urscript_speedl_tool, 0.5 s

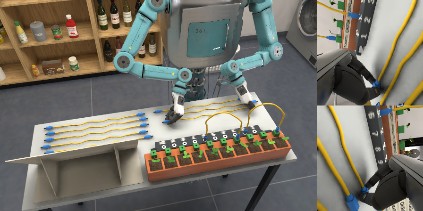R 34 973 825, -56 81 -16, 22 -3 -97, 2, tips 14 34 124, 16 56 126, 7 44 70. L 443 971 913, 57 82 8, -18 3 98, 1, tips 14 -34 123, 17 -56 125, 6 -44 71. Base. Camera 987, -1 72 69, 100 1 0

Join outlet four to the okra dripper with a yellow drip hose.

speedl(in_tool([-0.010, -0.001, -0.014, 0.00, 0.00, 0.00]), a=5) # right
rq_move(255) # right
set_thumb([0.000, 0.000, 0.000]) # right
set_index([0.000, 0.000, 0.000]) # right
set_middle([0.000, 0.000, -0.007]) # right
speedl(in_tool([-0.007, -0.001, -0.015, 0.00, 0.00, 0.00]), a=5) # left
rq_move(255) # left
set_thumb([0.000, 0.000, 0.000]) # left
set_index([0.000, 0.000, 0.000]) # left
set_middle([0.000, 0.000, -0.009]) # left
set_base([0.000, 0.000, 0.000])
